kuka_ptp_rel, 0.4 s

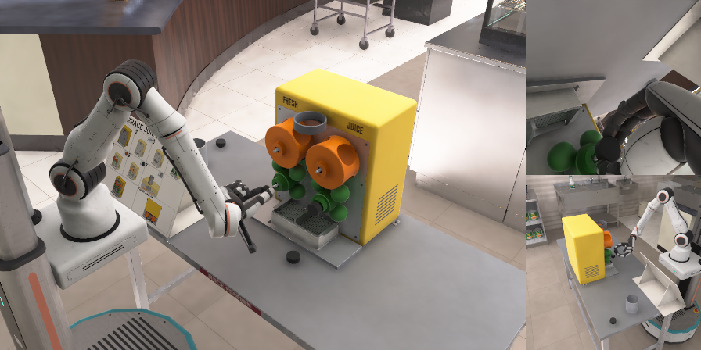R joints 64 30 125 51 88 61, 499 -287 167, 100 -1 0, 1 81 -58, 33, tips 21 37 176, 34 91 178, 9 90 178, -14 60 80, -31 59 72. Torso joints 505. Base. Camera -469 -1208 1135, 60 57 -56, 69 -73 -1

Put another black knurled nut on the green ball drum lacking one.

PTP_REL {A1 -0.89, A2 0.07, A3 -0.66, A4 0.72, A5 -0.30, A6 0.81}
GRIP(18.2)
